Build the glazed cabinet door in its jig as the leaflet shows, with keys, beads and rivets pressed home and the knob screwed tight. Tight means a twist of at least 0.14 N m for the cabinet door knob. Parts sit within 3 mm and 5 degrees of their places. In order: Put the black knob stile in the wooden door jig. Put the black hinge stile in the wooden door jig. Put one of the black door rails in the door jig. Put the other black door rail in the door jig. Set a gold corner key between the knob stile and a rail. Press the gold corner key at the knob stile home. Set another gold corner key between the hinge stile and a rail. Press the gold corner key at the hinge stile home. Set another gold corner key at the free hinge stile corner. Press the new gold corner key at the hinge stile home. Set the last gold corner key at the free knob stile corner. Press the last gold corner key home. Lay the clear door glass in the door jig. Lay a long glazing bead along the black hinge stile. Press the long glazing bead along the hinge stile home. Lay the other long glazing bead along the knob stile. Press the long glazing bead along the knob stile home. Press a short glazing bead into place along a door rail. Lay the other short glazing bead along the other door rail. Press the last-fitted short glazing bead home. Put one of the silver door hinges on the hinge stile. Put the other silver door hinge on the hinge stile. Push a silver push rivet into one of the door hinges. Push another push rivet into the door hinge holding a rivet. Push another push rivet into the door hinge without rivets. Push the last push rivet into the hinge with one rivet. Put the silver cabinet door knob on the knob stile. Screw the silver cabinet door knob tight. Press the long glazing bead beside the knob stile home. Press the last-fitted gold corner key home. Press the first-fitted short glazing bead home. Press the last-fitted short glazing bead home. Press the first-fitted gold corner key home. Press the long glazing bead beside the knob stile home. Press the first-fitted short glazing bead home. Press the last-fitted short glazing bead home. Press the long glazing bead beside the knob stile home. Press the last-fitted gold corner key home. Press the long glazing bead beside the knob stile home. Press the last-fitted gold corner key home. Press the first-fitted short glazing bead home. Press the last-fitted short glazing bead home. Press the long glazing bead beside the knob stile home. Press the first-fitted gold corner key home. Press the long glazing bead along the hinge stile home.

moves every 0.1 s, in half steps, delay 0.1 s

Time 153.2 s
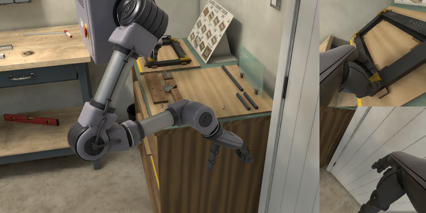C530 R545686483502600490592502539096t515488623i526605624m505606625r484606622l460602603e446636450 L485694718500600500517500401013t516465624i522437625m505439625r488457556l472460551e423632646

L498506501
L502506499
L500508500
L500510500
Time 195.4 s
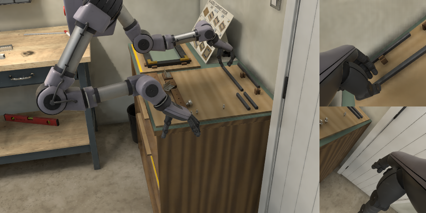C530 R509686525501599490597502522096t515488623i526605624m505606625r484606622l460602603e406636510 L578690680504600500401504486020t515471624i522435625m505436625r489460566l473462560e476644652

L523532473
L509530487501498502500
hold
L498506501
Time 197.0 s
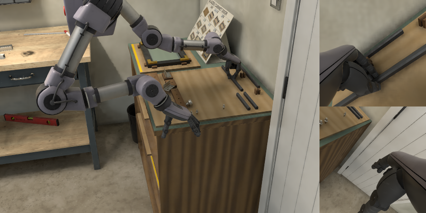C530 R510686526501600490597502523096t515488623i526605624m505606625r484606622l460602603e406636509 L585703673501600500402500483009t515468625i521444626m505444626r489460566l473462560e484638649

Lt503476491i499511496m500510495
Lr500500497l500500498
L500496500t503478492i499512495r500500497l500500498
L500476500m500510495r500500497l500500498
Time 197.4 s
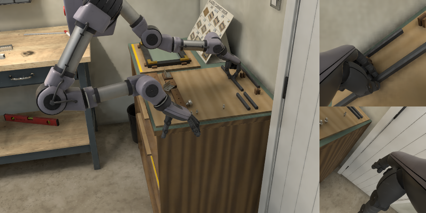C530 R509686526501600490597502522096t515488623i526605624m505606625r484606622l460602603e406636509 L584703673500600500402500483007t515466624i521444626m505444625r489460563l473462557e484638649

L497452504500498500500r500500497l500500498
L482442522
L464448544500498500500r500499497l500499498
L445460569500498500500
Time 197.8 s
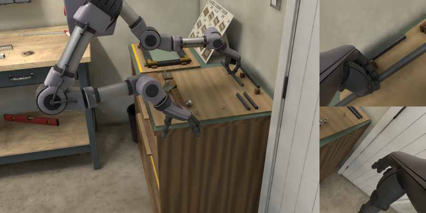C530 R510686526501600490597502522096t515488623i526605624m505606625r484606622l460602603e406636509 L584697673501600500402501482007t515466624i521444625m505444625r489460559l473462554e482640649

L434472579498496501500
L427480587498496501500r500499499l500499498
L427482587500496500500
L427484587500496500500
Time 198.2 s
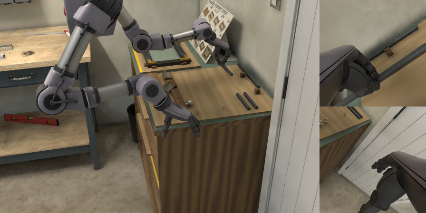C530 R509686526501600490597502523096t515488623i526605624m505606625r484606622l460602603e406636509 L570689690501600499402501479007t515466624i521444625m505444625r488459557l473461552e470646658

L427484587500496500500
L428488589498496501500
L428490589498494501500
L427494587
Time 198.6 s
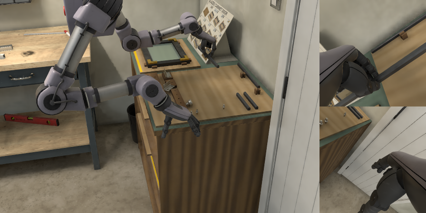C530 R509686526501600490597502523096t515488623i526605624m505606625r484606622l460602603e406636509 L555686707501600500403501477007t515466624i521444625m505444625r488458556l472460551e456648674

L426496585500496500500
L426498590500496500500
L426500590500496500500
L429504586500496500500
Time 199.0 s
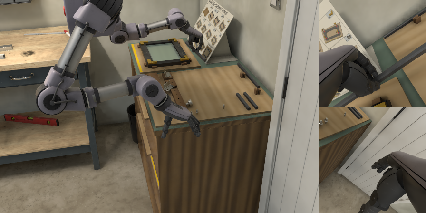C530 R509686526501600490597502523096t515488623i526605624m505606625r484606622l460602603e406636509 L540685725501600499404501473007t515466624i521444625m505444625r488458556l472460551e440644692

L427506587500494500500
L427508587
L426510590500496500500
L427512587500496500500
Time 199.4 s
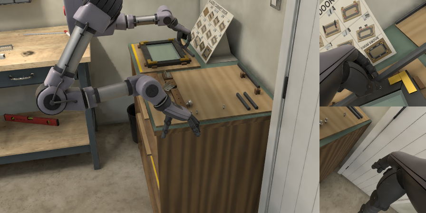C530 R509686525501600490597502523096t515488623i526605624m505606625r484606622l460602603e406636509 L525686743501600499404501470007t515466624i521444625m505444625r488458556l472460551e425632708

L431514583500494500500
L440520572
L454526556500496500500
L473530531
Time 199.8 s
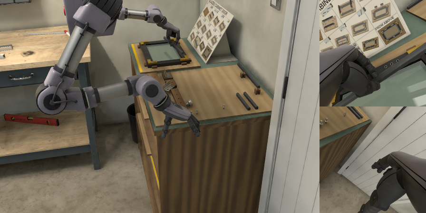C530 R509686526501600490597502523096t515488623i526605624m505606625r484606622l460602603e406636509 L511689760501600499405501467007t515466624i521444625m505444625r488458556l472460551e417620717

L488530512
L498520501
L500508500
hold
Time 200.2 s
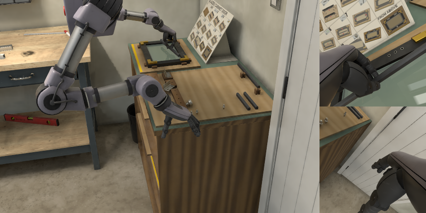C530 R509686525501600490597502522096t515488623i526605624m505606625r484606622l460602603e406636509 L508695764501600499406501466007t515466624i521444625m505444625r488458556l472460551e418622716

hold
L504500503498502501500
L505502506
L507508505498502501500
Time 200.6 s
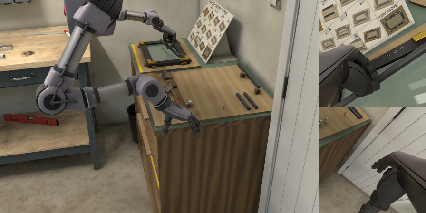C530 R509686525501600490597502523096t515488623i526605624m505606625r484606622l460602603e406636509 L508695764501600499406500467007t515466624i521444625m505444625r488458556l472460551e418622716

L503514501
L499518498
L500516500500502500500
L505512502500510500500
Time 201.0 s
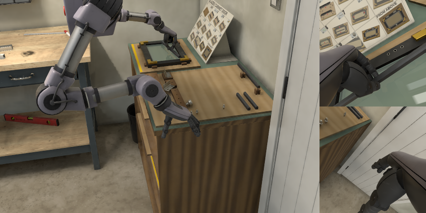C530 R509686525501600490597502522096t515488623i526605624m505606625r484606622l460602603e406636509 L508697765500600498405500468007t515466624i521444625m505444625r488458556l472460551e421624715

L513508503500518500500
L514504502502524499500
L513502503502524499500
L505502502500516500500
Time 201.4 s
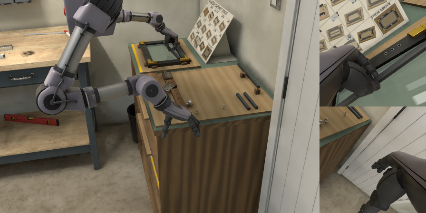C530 R510686526501600490597502522096t515488623i526605624m505606625r484606622l460602603e406636509 L510699765500600498402500478007t515466624i521444625m505444625r488458556l472460551e426625715

hold
hold
hold
hold
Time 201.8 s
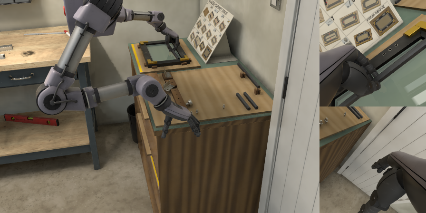C530 R509686525501600490597502522096t515488623i526605624m505606625r484606622l460602603e406636509 L511699765500600498401500485007t516466625i521444625m505445625r488458556l472460551e428625715

hold
L499500503t501478491m500508496r500499499l500499500
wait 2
Lt500489497i500506498m500504498
Lt500500501i500501500m500501500r500501501l500501500
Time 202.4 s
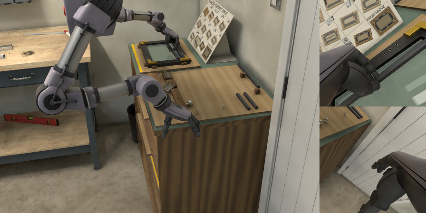C530 R509686525501600490597502523096t515488623i526605624m505606625r484606622l460602603e406636509 L511699765500600498401500485007t515465624i521444625m505445625r488457555l472460551e428625715

Lt500501500i500499500m500499500
hold
Lt500500499i500499499m500499499
Lt500501500i500499500m500499500
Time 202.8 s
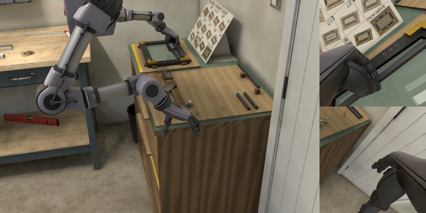C530 R509686526501600490597502523096t515488623i526605624m505606625r484606622l460602603e406636509 L511699765500600498401500485011t516468625i521442625m505443625r488458556l472460551e428625715

Lt500504500i500495500m500495500
Lt499506500i501494500m500491500r500501504l500501504
L500500500t499504500m500491500r500502506l501502505
L500500500t499500500m500492501r500502506l500502505
Lt500498500m500493502r500500505l500501504
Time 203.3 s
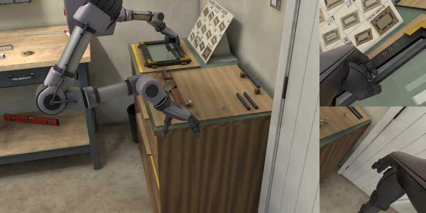C530 R509686526501600490597502523096t515488623i526605624m505606625r484606622l460602603e406636509 L511699766500600498401500485021t515473625i522436625m505438624r489459560l473462554e428625715

L502500499m500493502l500500503
L502496499500498500500r500500502
L504488498503496501500m500494503l500500501
L513486498503496501500r500500501
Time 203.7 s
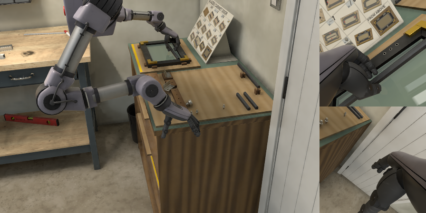C530 R509686526501600490597502523096t515488623i526605624m505606625r484606622l460602603e406636509 L511699766500600498401500485021t515471625i522435625m505435624r489460565l473463559e427624715

L528492502
L536498505500498500500m500502500
L534500506
L523502502m500502500
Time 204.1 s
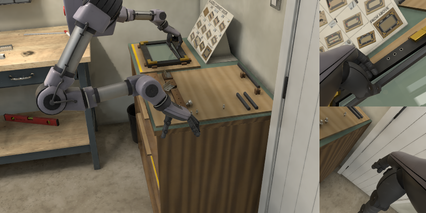C530 R509686526501600490597502522096t515488623i526605624m505606625r484606622l460602603e406636509 L515697766500600500402500483022t515471625i522435625m505433626r489460566l473463559e431626714

L513502503m500501500
L504498500
L502490499
L504486500
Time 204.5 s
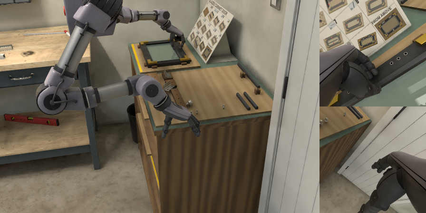C530 R510686526501600490597502522096t515488623i526605624m505606625r484606622l460602603e406636509 L518697767500600500402500482021t515471625i522435625m505435626r489460566l473463559e435627713

L513490503
L513498503
L507504501
L500508500
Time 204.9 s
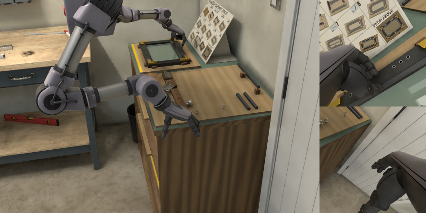C530 R510686526501600490597502523096t515488623i526605624m505606625r484606622l460602603e406636509 L520695767500600500402500482021t515471625i522435625m505435626r489460566l473463559e436627713

L498510501
L498508501
hold
hold
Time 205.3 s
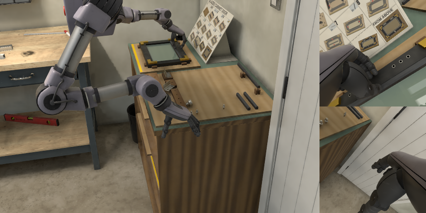C530 R510686526501600490597502523096t515488623i526605624m505606625r484606622l460602603e406636509 L520696767500600500402500482022t516472625i522435625m505435626r489460566l473463559e437627713

L499484498t499500500i500498500m500499500
L499460498t499501499m500498499
L501440502t499502500
L499436503t500501500m500499500
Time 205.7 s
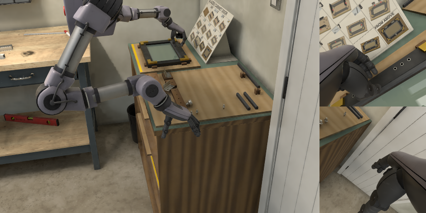C530 R509686525501600490597502522096t515488623i526605624m505606625r484606622l460602603e406636509 L520691767500600500402500482023t515472624i522434625m505434625r489460566l473463559e435626714

L500448500
L499464498
hold
L502494499
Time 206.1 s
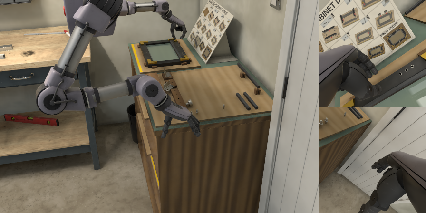C530 R509686526501600490597502523096t515488623i526605624m505606625r484606622l460602603e406636509 L520681767500600500402500482025t515473624i522434625m505433625r489460566l473463559e430621718

L500500500
hold
Li500499500
Lt515494500i501489501m500495502r500501501
Lt539477492i503466499m500472505r500501516l500500507
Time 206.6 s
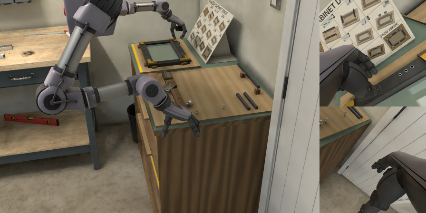C530 R509686526501600490597502523096t515488623i526605624m505606625r484606622l460602603e406636509 L520681767500600500402500482025t516473624i522433625m505433625r489460566l473463559e430620719

Lt548458477i506442486m500440496r499474548l499491530
Lt533446462i506444476m500429479r494422546l491454543
Lt501445458r492403514l485425524
Li502485488r493429486l486431496
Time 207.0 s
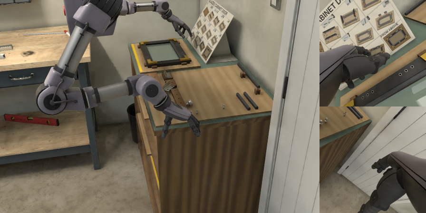C530 R509686526501600490597502523096t515488623i526605624m505606625r484606622l460602603e406636509 L520681767500600500402500482041t570422594i529370609m505363617r485408622l468435602e430620719

Lt492488491i501493493m500491491
Lt495499502i500500501m500504503r499491492
Lt496508510i499511510m500551520r502523513l501503502
Lt489513514i498518515m500598500r507577512l509542515
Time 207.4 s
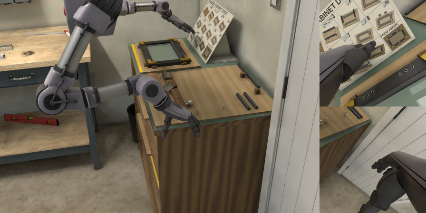C530 R509686526501600490597502522096t515488623i526605624m505606625r484606622l460602603e406636509 L520681767500600500402500482027t559400578i530361602m505356611r480360603l457382590e430620719

Lt480518514i498518513m500593456r508599473l516576493
Lt480513508i498519510m500552443r505568444l514569460
Lt487507502m500512464r501523448l506534454
Lt495505501l501506475
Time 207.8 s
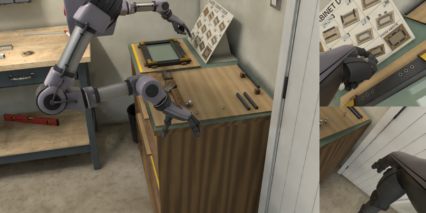C530 R509686526501600490597502522096t515488623i526605624m505606625r484606622l460602603e406636509 L520681767500600500402500482000t537418593i527386620m505461574r489463572l473463571e430620719

Lt497504501m500500494r500500492
L501498497m500499495l500500496
L499492480500504500500t499501501
L498486459498508501500
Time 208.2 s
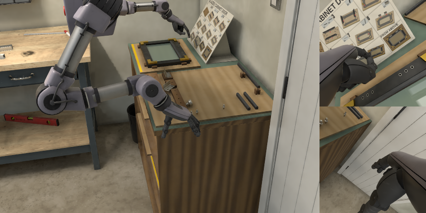C530 R509686526501600490597502522096t515488623i526605624m505606625r484606622l460602603e406636509 L520681766500600500402500482000t533422594i526390621m505460565r489463559l473464556e430620719

L493478432499514503500
L494472416499516503500
L493470410497516504500
L495472413496516502500
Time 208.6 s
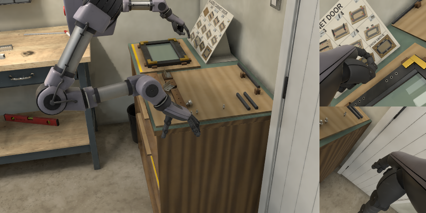C530 R509686526501600490597502523096t515488623i526605624m505606625r484606622l460602603e406636509 L519676752498600500400498492000t533422594i526390621m505460564r489463558l473464555e422616721

L495474422496516502500
L496480437496512502500
L496484455498508501500
L498490470498506501500
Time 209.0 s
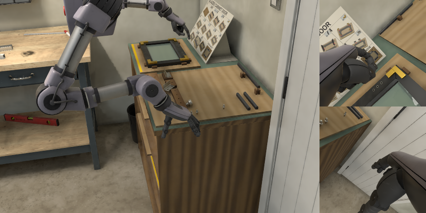C530 R509686526501600490597502523096t515488623i526605624m505606625r484606622l460602603e406636509 L518672737497600499400497501000t533422594i526390621m505460564r489463558l473464555e417610723

L499494485
hold
hold
hold
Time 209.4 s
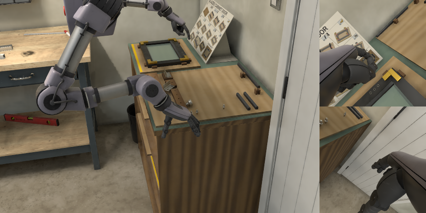C530 R509686526501600490597502523096t515488623i526605624m505606625r484606622l460602603e406636509 L518670735497600498400497503000t533422594i526390621m505460564r489463558l473464555e416609724

L500500500 B502498500
B509494500
B519486500
B529479500
B538471499
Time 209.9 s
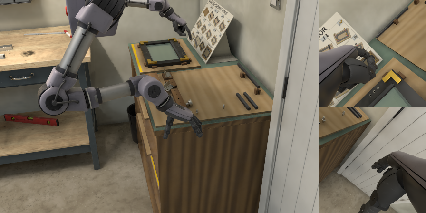C530 R513686524501600490597502522096t515488623i526605624m505606625r484606622l460602603e410636508 L521670733497600498400497503000t533422594i526390621m505460564r489463558l473464555e419609722

B545466499
B550463499
B553461499
B555459499
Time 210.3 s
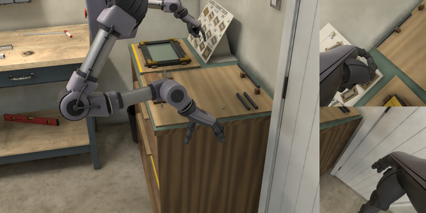C530 R530686515501600490597502522096t515488623i526605624m505606625r484606622l460602603e429636498 L538670724497600498400497504000t533422594i526390621m505460564r489463558l473464555e439609713

B555459499
B552461500
B548464500
B542469500
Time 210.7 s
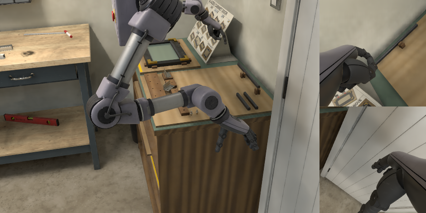C530 R558686501501600490598502522096t515488623i526605624m505606625r484606622l460602603e454636486 L567670710497600498400497504000t533422594i526390621m505460564r489463558l473464555e465609700

B534475499
B525481499
B515489500
hold
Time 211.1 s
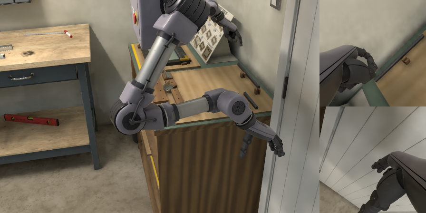C530 R574686493501600490598501522096t515488623i526605624m505606625r484606622l460602603e471636477 L584670702497600498400497504000t533422594i526390621m505460564r489463558l473464555e481609692

hold
hold
hold
hold
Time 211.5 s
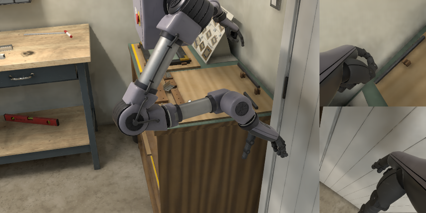C530 R575686492500600490598502522096t515488623i526605624m505606625r484606622l460602603e472636477 L585670701496600498400497504000t533422594i526390621m505460564r489463558l473464555e483609691

hold
L506518495500488496500
L512538487502474490500
L514556479503464487500
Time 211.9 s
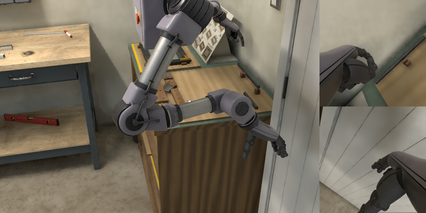C530 R576686492501600490598502522096t515488623i526605624m505606625r484606622l460602603e472636477 L586671701498600498400498501000t533422594i526390621m505460564r489463558l473464555e483611690

L515558481504464487500
L518562482504464487500
L518568482504464487500
L515572481505466488500
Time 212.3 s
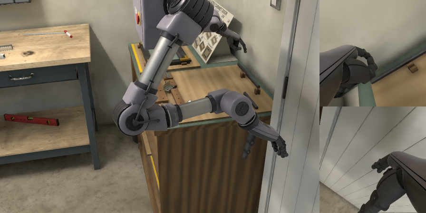C530 R576686492501600490598502522096t515488623i526605624m505606625r484606622l460602603e472636477 L589683698507600500403506477000t533422594i526390621m505460564r489463558l473464555e483631674

L513570485506472490500
L508558489506482495500
L504540494504492498500
L502520499
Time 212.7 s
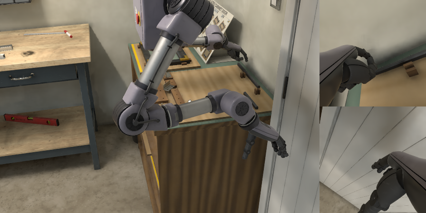C530 R576686492501599490598502522096t515488623i526605624m505606625r484606622l460602603e472636477 L592696695512599505410513459000t533422594i526390621m505460564r489463558l473464555e487644657

hold
hold
hold
L501518502
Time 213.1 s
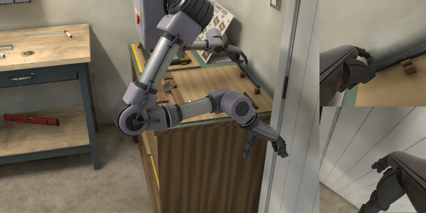C530 R576686492501600490598502522096t515488623i526605624m505606625r484606622l460602603e472636477 L592699694513599506410514458000t533422594i526390621m505460564r489463558l473464555e488646655

L503534501500498500500
L502540499
L496530497
L487518497
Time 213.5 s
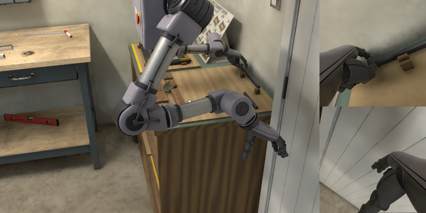C530 R576686492501600490598502522096t515488623i526605624m505606625r484606622l460602603e472636477 L593705694512599506411514457000t533422594i526390621m505460564r489463558l473464555e490647653

L480506496
L478500495
L478500495
L477500494
